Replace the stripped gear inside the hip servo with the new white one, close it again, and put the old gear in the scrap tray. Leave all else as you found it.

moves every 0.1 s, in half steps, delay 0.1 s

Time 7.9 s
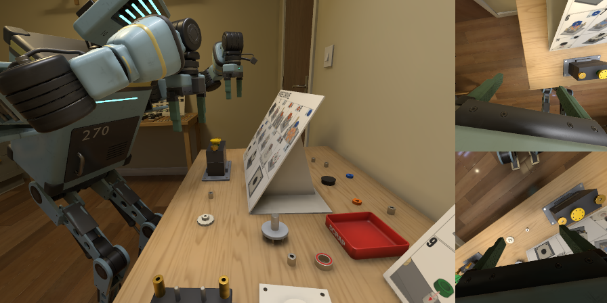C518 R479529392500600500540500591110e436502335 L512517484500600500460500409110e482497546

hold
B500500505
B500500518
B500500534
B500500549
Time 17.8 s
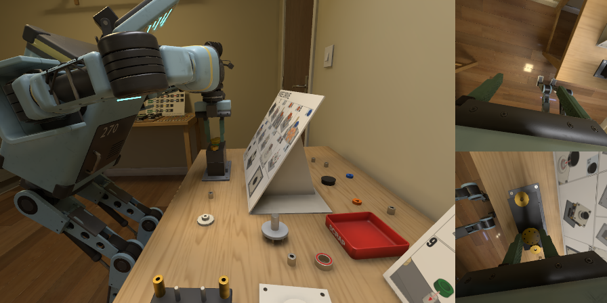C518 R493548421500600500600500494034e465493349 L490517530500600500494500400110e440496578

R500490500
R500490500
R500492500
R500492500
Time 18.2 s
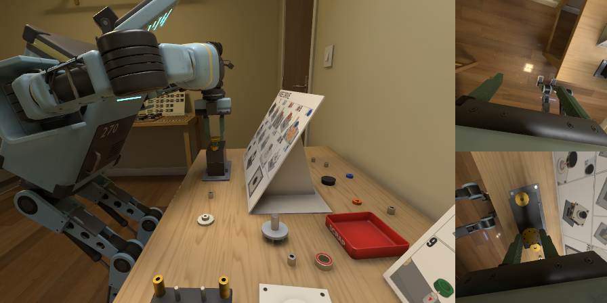C518 R493546421500600500600500494034e465493349 L490517530500600500494500400110e440496578

R500488502
R500486502
R500492500
R500492500
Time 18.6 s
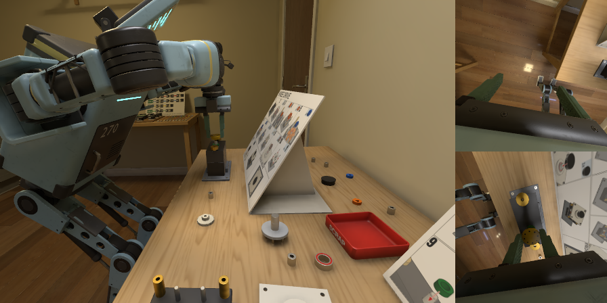C518 R493544421500600500600500494034e465492349 L489517530500600500494500400110e440496578

R500492500
R500494500
R500496500
R500496500
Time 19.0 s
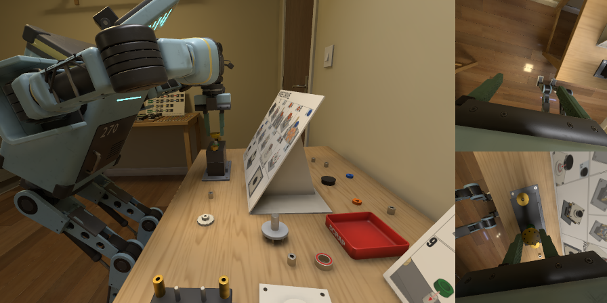C518 R493542421500600500600500494034e465491349 L490517530500600500494500400110e440496578

R498496500
R498496500
R500498500
hold
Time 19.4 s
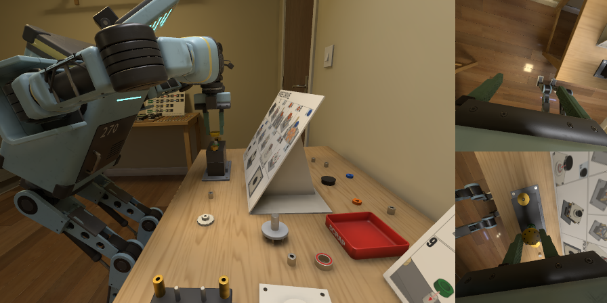C518 R493542421500600500600500494034e465490349 L490517530500600500494500400110e440496578

hold
hold
R498500488
R494500477
R491500465
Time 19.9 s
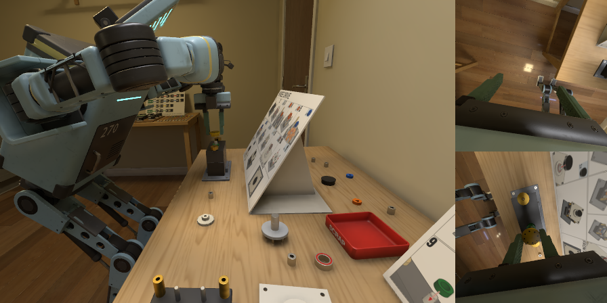C518 R493542420500600500600500494034e464491348 L490517530500600500494500400110e440496578

R490500459
R489500453
R488500449e474498458
R487502443e469498453
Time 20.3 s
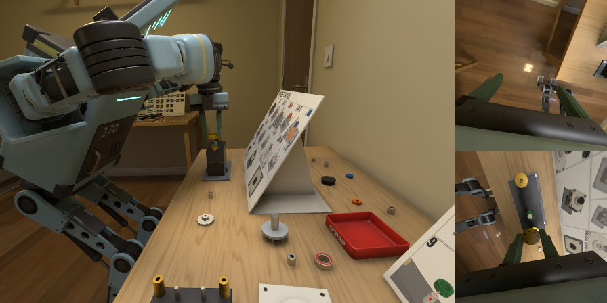C518 R491541412501600500600500494034e460491341 L490517530500600500494500400110e440496578

R484502438
R481502434
R481506430
R480506426
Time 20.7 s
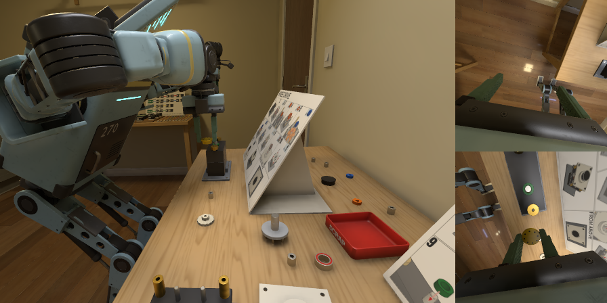C518 R487542398500600500600500494034e453492329 L490517530500600500494500400110e440496579

R479508423
R478510419
R478510419
R478510419e435510455
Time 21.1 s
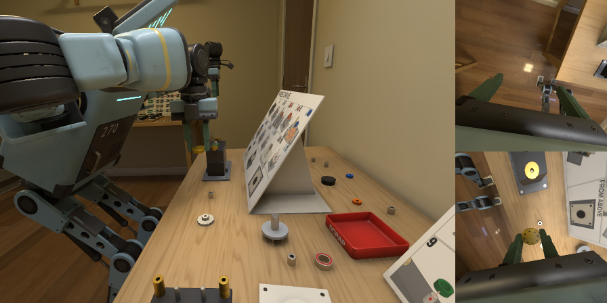C518 R483544382500600501600500494034e441496317 L490517530500600500494500400110e440496579

R478510417e431508458
R478508417
R476510419
R477512421
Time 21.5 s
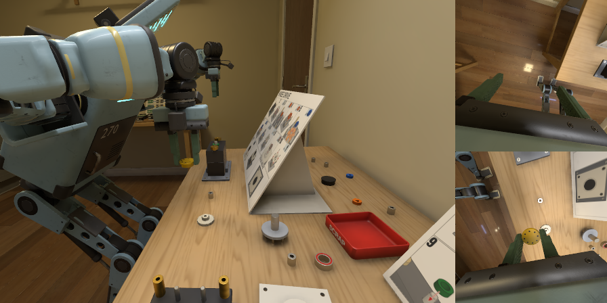C518 R479546363500600501600500494034e426498307 L490517530500600500494500400110e440497578

R477512423
R480520428
R482530438
R487542452
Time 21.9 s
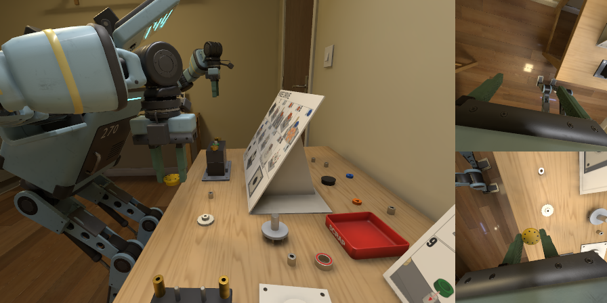C518 R474549347500600501600500494034e412502302 L489517530500600500494500400110e440497578

R491550463
R496554476
R498554488
R500550498
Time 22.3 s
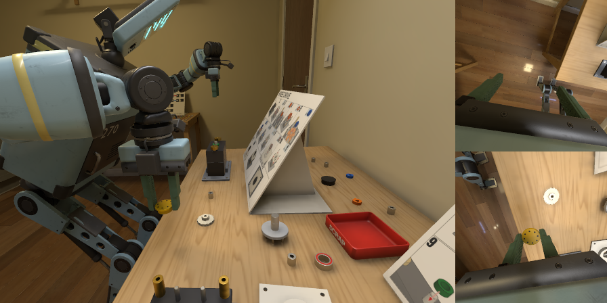C518 R472559338500600500600500494034e405506300 L489517530500600500494500400110e440497578

R500542500
R500534500
R500526500
R500516502
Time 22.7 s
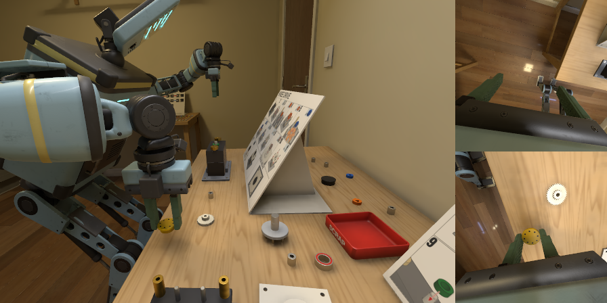C518 R472570338500600500600500494034e405508300 L490517530500600500494500400110e440497578

hold
hold
R500498500
hold
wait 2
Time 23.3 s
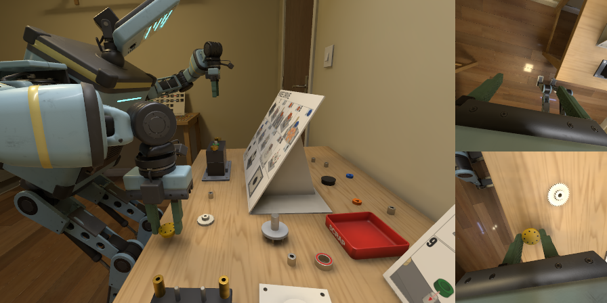C518 R472571338500600500600500494034e405508300 L490517530500600500494500400110e440497578

hold
R500502498
R500506498
R500506500
R498506500
R498508500
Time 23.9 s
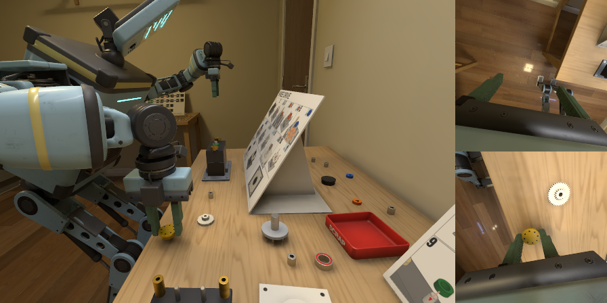C518 R472572338500600500600500494034e405508300 L490517530500600500494500400110e440497578

R500508500
R500508500
R500508500e502494500
R500508500
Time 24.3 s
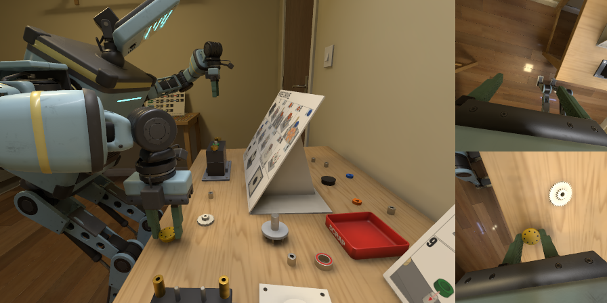C518 R472574338500600500600500494034e405508300 L490517530500600500494500400110e440497578

R500508500
R498510500
R500506500
R500500500
hold
